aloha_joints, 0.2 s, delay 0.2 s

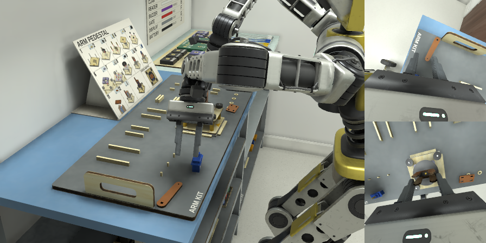R joints 127 6 -119 101 -70 61 82, 421 17 144, 24 0 -97, 3 -100 0, 55. L joints 117 53 -126 118 -94 104 -20, 365 345 107, -11 56 -82, 98 18 0, 33. Torso joints 360. Base. Camera 97 1110 588, 31 -84 -44, -94 -35 1
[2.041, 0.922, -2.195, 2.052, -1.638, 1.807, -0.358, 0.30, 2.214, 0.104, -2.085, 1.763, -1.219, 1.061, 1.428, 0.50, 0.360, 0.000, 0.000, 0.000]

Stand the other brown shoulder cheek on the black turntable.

[2.041, 0.923, -2.195, 2.052, -1.638, 1.807, -0.358, 0.30, 2.207, 0.102, -2.089, 1.763, -1.223, 1.055, 1.435, 0.38, 0.360, 0.000, 0.000, 0.000]
